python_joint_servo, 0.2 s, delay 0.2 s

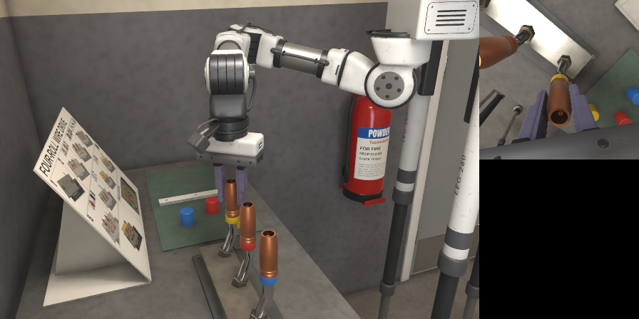R joints 26 102 -87 119 -79 88 21, 588 239 161, 1 0 -100, 95 -31 1, 26. Torso joints 663. Base. Camera 534 868 494, 5 -92 -38, -100 -5 -3
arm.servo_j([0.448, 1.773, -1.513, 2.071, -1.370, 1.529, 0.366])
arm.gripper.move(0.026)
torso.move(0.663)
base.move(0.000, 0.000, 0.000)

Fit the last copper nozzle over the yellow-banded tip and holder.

arm.servo_j([0.448, 1.762, -1.516, 2.075, -1.378, 1.530, 0.369])
arm.gripper.move(0.019)
